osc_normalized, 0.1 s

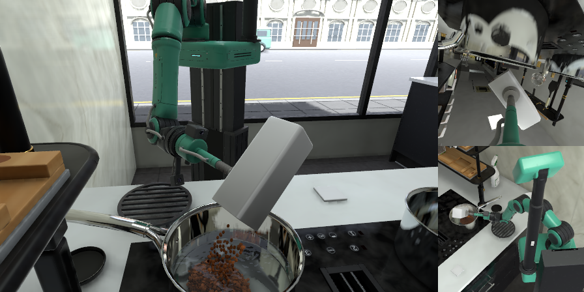R 505 518 183, 25 97 0, -92 24 -31, 0. Camera 818 715 400, -72 -56 -40, -61 79 1

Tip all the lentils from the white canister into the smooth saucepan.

[0.000, 0.000, 0.000, 0.000, 0.000, 0.000, 1.00]
